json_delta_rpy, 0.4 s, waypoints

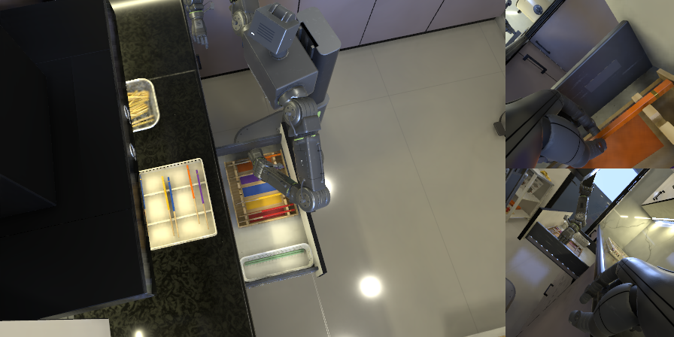R 202 -392 218, 9 33 -94, 25 91 34, 1, tips 19 27 105, 18 52 106, 4 29 64, -7 28 54, -17 30 50. L 202 148 34, -1 -7 -100, 18 98 -7, 0, tips 17 -33 104, 18 -48 105, 5 -29 64, -8 -28 55, -17 -30 49. Base. Camera 507 748 1847, -14 -30 -94, -90 44 -1

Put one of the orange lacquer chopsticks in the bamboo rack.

{"right": {"position": {"x": 0.0, "y": 0.2, "z": 0.1}, "thumb": {"thumb_x": -0.1, "thumb_y": 0.2, "thumb_z": 0.0}, "index": {"index_x": -0.2, "index_y": 0.3, "index_z": 0.0}, "middle": {"middle_x": 0.0, "middle_y": 0.0, "middle_z": -0.1}, "ring": {"ring_x": -0.1, "ring_y": 0.2, "ring_z": 0.5}, "little": {"little_x": 0.6, "little_y": -0.2, "little_z": 0.3}}, "left": {"position": {"x": 0.0, "y": 0.1, "z": 0.1}, "grip": 0.04, "thumb": {"thumb_x": 4.9, "thumb_y": 6.2, "thumb_z": 0.5}, "index": {"index_x": 0.0, "index_y": -5.8, "index_z": -0.1}, "middle": {"middle_x": 0.0, "middle_y": 0.0, "middle_z": -0.1}, "ring": {"ring_x": -0.7, "ring_y": -0.4, "ring_z": 0.2}, "little": {"little_x": 0.4, "little_y": -0.1, "little_z": -0.1}}, "base": {"forward": -0.1, "left": -0.1, "turn_left": 0.0}}
